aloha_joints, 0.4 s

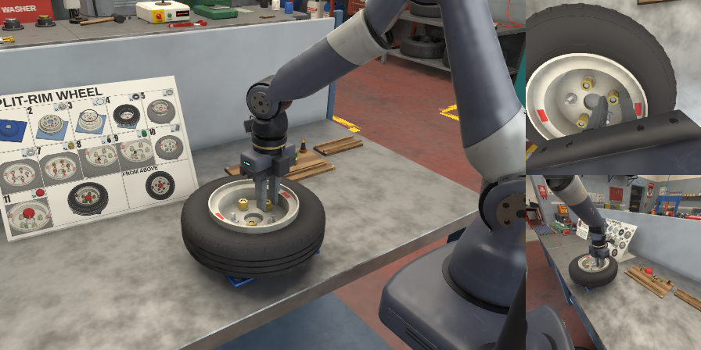R joints -30 35 92 0 52 19, 438 215 86, 0 0 -100, 18 -98 0, 23. Torso joints 530. Base. Camera -202 661 573, 73 -49 -48, -55 -83 2
[-0.515, 0.617, 1.614, 0.003, 0.908, 0.332, 0.21, 0.530, 0.000, 0.000, 0.000]

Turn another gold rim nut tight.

[-0.516, 0.617, 1.612, 0.003, 0.914, -0.634, 0.21, 0.530, 0.000, 0.000, 0.000]
